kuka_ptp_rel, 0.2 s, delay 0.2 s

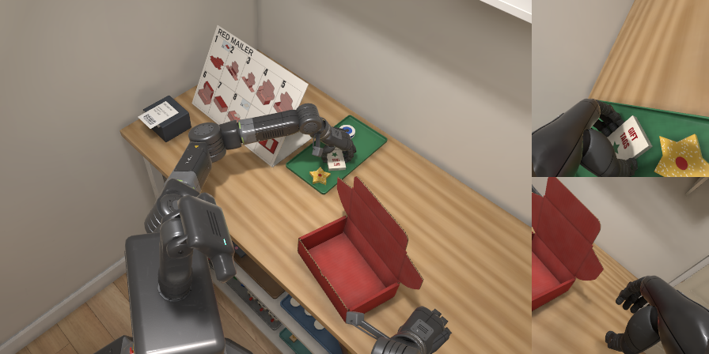R joints 81 49 -35 116 72 -86 24, 513 -181 1031, 20 12 -97, 83 50 23, 44, tips 15 17 124, 21 77 125, 4 76 125, -12 77 121, -27 79 110. L joints 67 64 -49 77 71 -60 -7, 602 483 820, 2 12 -99, -98 20 0, 51, tips 16 -12 124, 21 -78 125, 4 -78 125, -12 -76 122, -27 -75 109. Torso joints 181. Base. Camera 122 -486 2045, 15 61 -78, 97 -25 -1

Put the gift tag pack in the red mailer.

R: GRIP(43.4)
L: PTP_REL {A1 0.77, A2 0.11, A3 0.25, A4 0.63, A5 -0.12, A6 -1.18, A7 0.46}
L: GRIP(35.9)
